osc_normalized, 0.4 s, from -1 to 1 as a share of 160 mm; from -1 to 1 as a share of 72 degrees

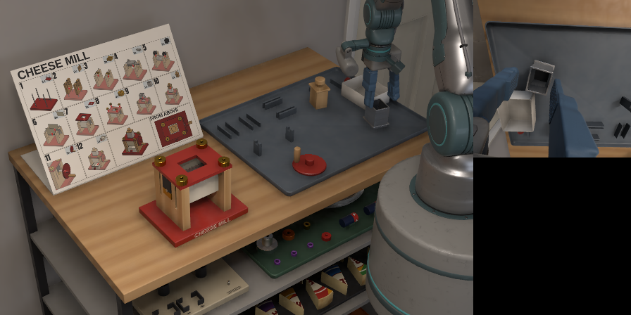R 481 -192 81, 0 1 -100, 21 98 1, 57. Base. Camera -759 1073 1165, 67 -45 -59, -56 -83 1

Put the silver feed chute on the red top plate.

[0.001, 0.001, -0.015, 0.000, 0.000, 0.000, -0.27, 0.000, 0.000, 0.000]
